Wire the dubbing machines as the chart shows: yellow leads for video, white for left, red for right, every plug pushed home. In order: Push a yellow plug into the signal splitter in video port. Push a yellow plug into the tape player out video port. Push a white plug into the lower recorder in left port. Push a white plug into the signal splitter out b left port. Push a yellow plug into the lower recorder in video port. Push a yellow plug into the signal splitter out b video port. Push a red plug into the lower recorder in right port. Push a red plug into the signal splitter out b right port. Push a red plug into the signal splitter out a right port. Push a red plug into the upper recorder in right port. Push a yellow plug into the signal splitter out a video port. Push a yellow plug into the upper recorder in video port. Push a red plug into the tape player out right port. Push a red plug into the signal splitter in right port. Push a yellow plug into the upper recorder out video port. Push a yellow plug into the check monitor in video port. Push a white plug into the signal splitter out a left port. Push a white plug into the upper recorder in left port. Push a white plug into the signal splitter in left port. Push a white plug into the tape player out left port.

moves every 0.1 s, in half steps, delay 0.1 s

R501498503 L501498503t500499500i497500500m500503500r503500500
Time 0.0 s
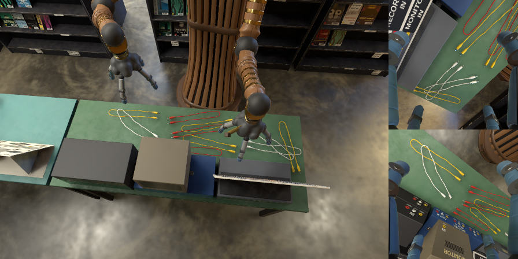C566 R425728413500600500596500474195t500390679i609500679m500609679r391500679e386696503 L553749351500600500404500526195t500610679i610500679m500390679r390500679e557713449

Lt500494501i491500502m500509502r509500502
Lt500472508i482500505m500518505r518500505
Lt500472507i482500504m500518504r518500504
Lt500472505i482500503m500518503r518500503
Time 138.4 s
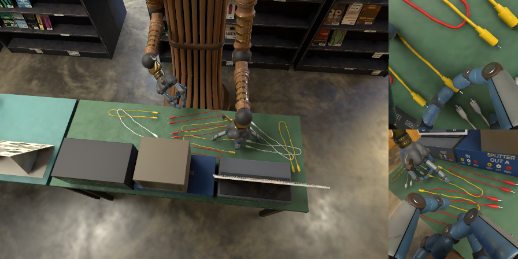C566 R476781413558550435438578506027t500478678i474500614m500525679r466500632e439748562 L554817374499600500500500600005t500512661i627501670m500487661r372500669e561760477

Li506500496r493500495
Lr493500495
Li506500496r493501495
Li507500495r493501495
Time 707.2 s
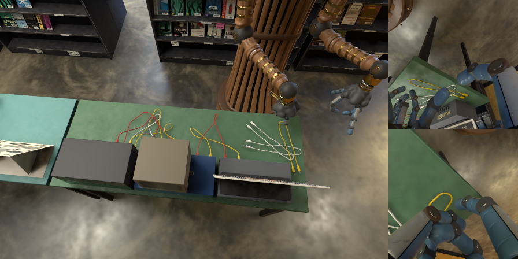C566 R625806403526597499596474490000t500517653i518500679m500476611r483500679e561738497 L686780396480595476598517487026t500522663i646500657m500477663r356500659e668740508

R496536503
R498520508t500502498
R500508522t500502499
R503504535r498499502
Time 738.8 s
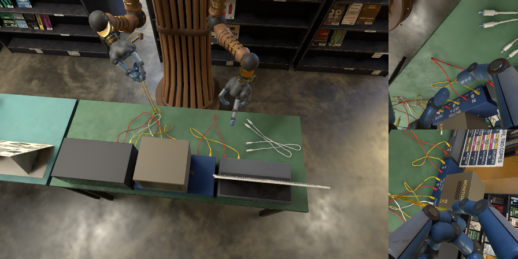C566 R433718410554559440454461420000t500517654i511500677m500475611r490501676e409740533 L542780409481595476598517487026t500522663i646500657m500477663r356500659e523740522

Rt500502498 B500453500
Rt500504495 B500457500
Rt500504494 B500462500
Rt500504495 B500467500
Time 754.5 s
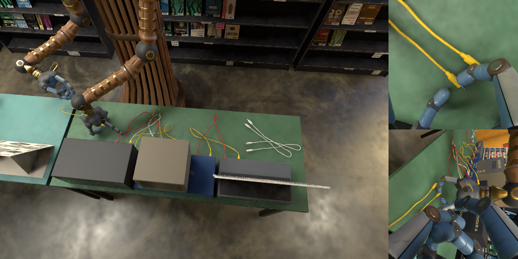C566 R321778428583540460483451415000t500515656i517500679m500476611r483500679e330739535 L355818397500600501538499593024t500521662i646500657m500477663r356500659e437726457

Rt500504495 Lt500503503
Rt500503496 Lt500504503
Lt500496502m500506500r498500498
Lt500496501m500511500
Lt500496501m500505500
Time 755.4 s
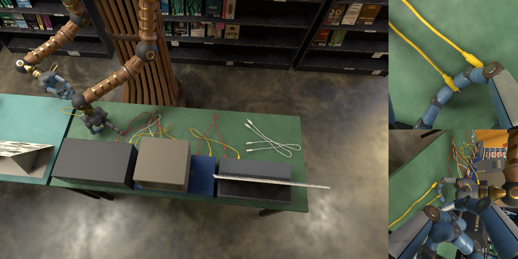C566 R321778428583540460483451415000t500517653i517500679m500476611r483500679e330739535 L355819397500600500538500593008t500514662i646500657m500486662r357500661e437726458

Rt500502500 Lt500494496i492500506m500511493r506500505
Rt500502500 Li492500506m500510493r507500506
Lt500494496i492500506r508500506
Rt500504495 Li492500506r508500506
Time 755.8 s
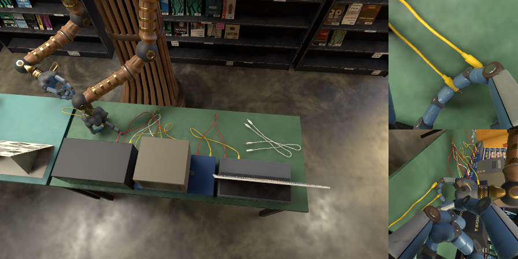C566 R321778428583540460483451415000t500515656i517500679m500476611r483500679e330739535 L355819397500600500538500593005t500513661i640500663m499488661r361500664e437727458

Lm501510493r509500506
Rt500504494 Li492500506
hold
hold
L503496504e504496493
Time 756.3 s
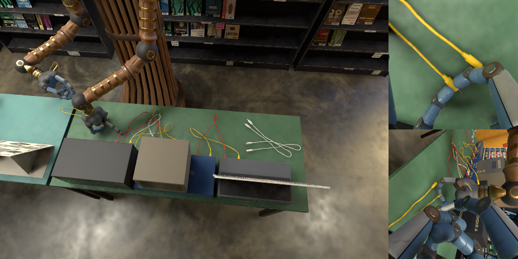C566 R321778428583540460483451415000t500517652i517500679m500476611r483500679e330739535 L355819397500600499538500593005t500513661i638500664m500488661r363500665e437727458

L503488504
Rt500502499 L504484502i492500505r508500505
L503482504i492500505r508500505
Rt500502499 L501480503i492500505r508500505
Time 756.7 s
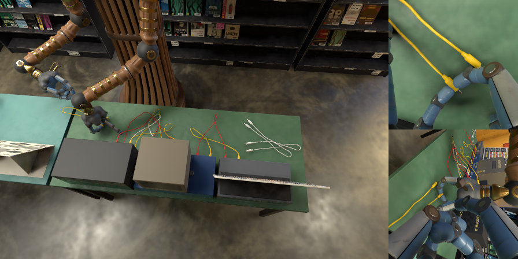C566 R321778428583540460483451415000t500517652i517500679m500476611r483500679e330739535 L355817397500600500538500593005t500513661i631500669m500488661r370500670e438727458

Rt500502499 L500482504i492500505r508500504
Rt500502500 L501488503i493500504
Rt500502500
Rt500503498 L502498501i498500501r505500502
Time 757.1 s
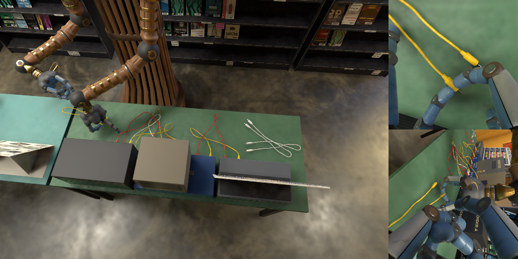C566 R321778428583540460483451415000t500516655i517500679m500476611r483500679e330739535 L355814398500600500538500593005t500513661i622500675m500488661r380500675e439727458

Rt500504495
hold
Rt500504495
Rt500503496
L503496504
hold
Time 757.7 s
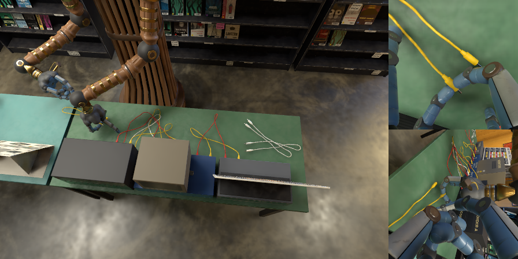C566 R321778428583540460483451415000t500517653i517500679m500476611r483500679e330739535 L355813398500600500538500593005t500513661i620500676m500488661r384500677e439727458

hold
Rt500502498
Rt500502499
hold
Rt500502500 L505486503496506503500
L510470507492512507500
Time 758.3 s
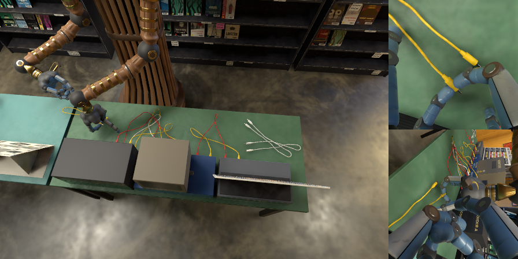C566 R321778428583540460483451415000t500517653i517500679m500476611r483500679e330739535 L355813398500600499538501592005t500513661i620500676m500488661r384500677e439727459

Rt500502500 L517460511487516512500
Rt500503498 L521454513484520514500
R512502499t500504495 L521460513482522513500
R521508493 L519470512482522513500
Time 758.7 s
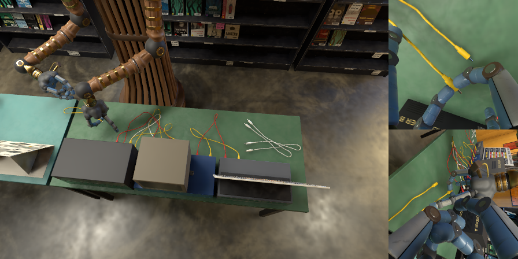C566 R321778428583540460483451415000t500515656i517500679m500476611r483500679e330739535 L358804399490599490550514586005t500513661i620500676m500488661r384500677e446732470

R530514490t500504494 L515482510482522513500
R535516488 L516490508482520513500
R540516487500500500500 L514492507482520513500
R543518486 L514492507482522513500
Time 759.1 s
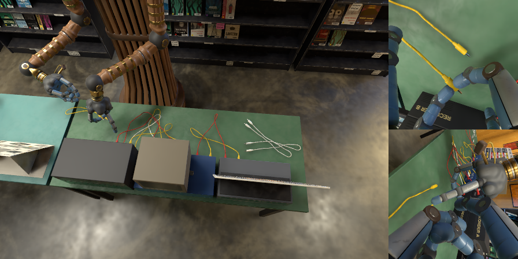C566 R328781425583540461483451414000t500517652i517500679m500476611r483500679e331739536 L361800401477595480561530573005t500513661i620500676m500488661r384500677e448738489

R543518486t500502498 L514494507482522513500
R541516485t500502499 L514496507481520515500
R542518483 L513496506481520515500
R543520481t500502499 L513496506482522513500
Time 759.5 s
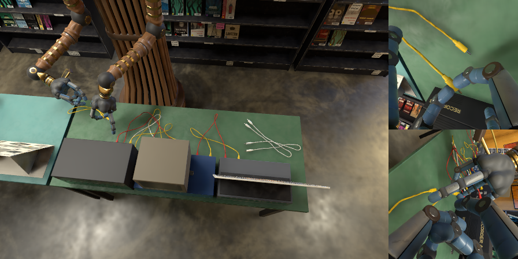C566 R337785422583540461483451414000t500517653i517500679m500476611r483500679e331738537 L363799402462588473568547557005t500513661i620500676m500488661r384500677e442739510

R544518479t500502499 L513496506482522513500e476494553
R545516482t500502500 L510498507482520513500
R541516485t500502500 L508498506481520515500
R537516485 L509498504483522516500
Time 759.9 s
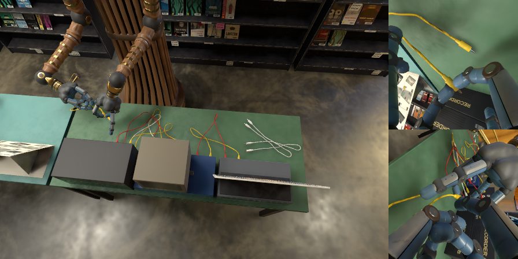C566 R346790417583540461483451414000t500516655i517500679m500476611r483500679e332739537 L364798402448580469570560538005t500513661i620500676m500489661r384500677e437738522

R531514487t500504495 L510498503484520514500
R528514489 L508500502485518513500
R524512492t500504494 L505500503487516512500
R521508495 L504500502491512509500
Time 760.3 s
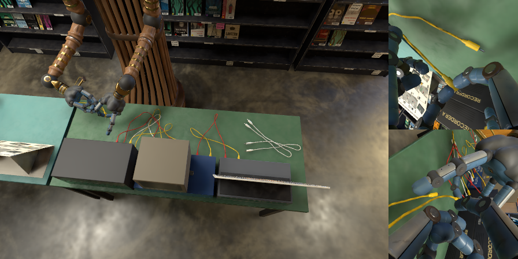C566 R353793414583540461483451414000t500516654i517500679m500476611r483500679e332739536 L365797403436570469568571519005t500513661i620500676m500489661r384500677e437738525

R514504498 L504500502496508504500
hold
L501498503499500502500
Rt500502498
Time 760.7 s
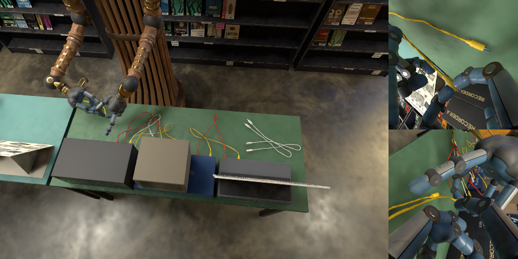C566 R355794413583540461483451414000t500517652i517500679m500476611r483500679e332739535 L365797403432567470566574514005t500513661i620500676m500489661r384500677e437738525

Rt500502499
hold
Rt500502500
Rt500502500
R512500499503506499500t500502500
R525502499506512501500t500503498
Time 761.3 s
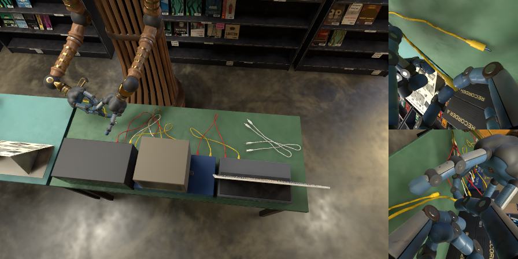C566 R355794413583540461483451414000t500516655i517500679m500476611r483500679e332739535 L365797403432566469566574514005t500513661i620500676m500489661r384500677e437738525

R533506496508514502500t500504495
R535508493506512501500
R527510491503508499500t500504494
R519506489
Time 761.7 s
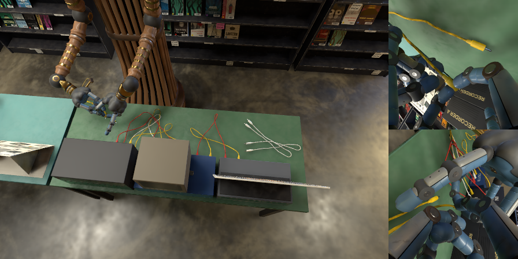C566 R361796412579542456475456414000t500516654i517500679m500476611r483500679e333738540 L365797403432566469566574514005t500513661i620500676m500489661r384500677e437738525

R513504493
hold
Rt500502498
Rt500502499
